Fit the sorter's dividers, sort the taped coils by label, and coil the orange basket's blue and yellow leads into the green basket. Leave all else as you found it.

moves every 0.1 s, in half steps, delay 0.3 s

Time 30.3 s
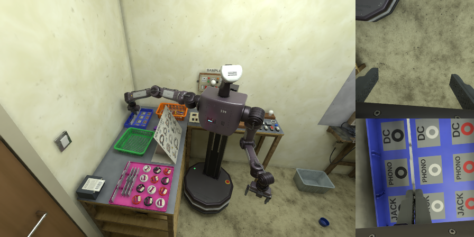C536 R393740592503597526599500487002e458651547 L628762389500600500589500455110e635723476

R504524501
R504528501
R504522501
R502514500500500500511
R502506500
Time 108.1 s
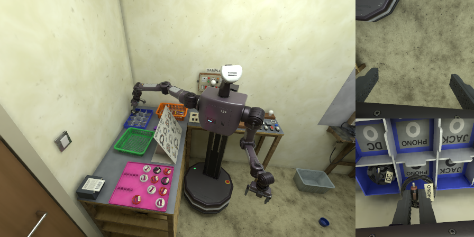C536 R386733601468595505486500401010e475653568 L629762388500600500589500455110e635723475

R502546498
R502526498500500500510
R504510501500500500509
hold
hold
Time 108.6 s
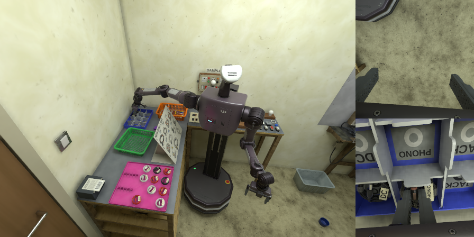C536 R386747601468594504486500401010e473659565 L628762389500600500589500455110e635723475

hold
hold
hold
hold
hold
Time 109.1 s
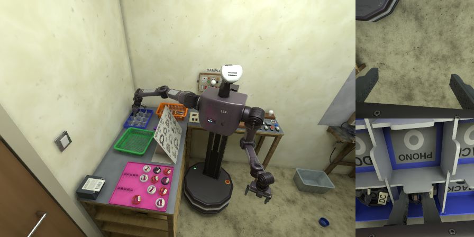C536 R386748601468594504486500401019e472660565 L628762389500600500589500455110e635723475

hold
R504496499
hold
hold
hold
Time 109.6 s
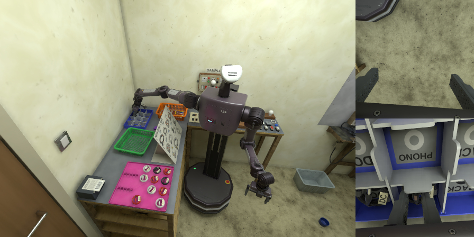C536 R386747601468594504486500401019e473660565 L629762388500600500589500455110e635723475

R502484500
R502468498
R509450488
R514438474
R519444449496502499500
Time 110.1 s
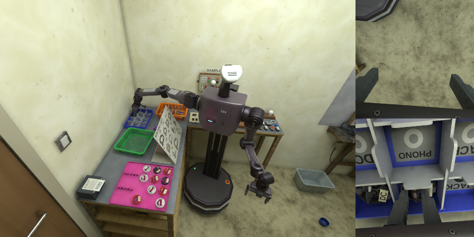C536 R386744601467594504486500401019e474658566 L628762388500600500589500455110e635723475

R522458425494504499500
R525474409
R529484402498500500496
R535488393
R538490385500498502500
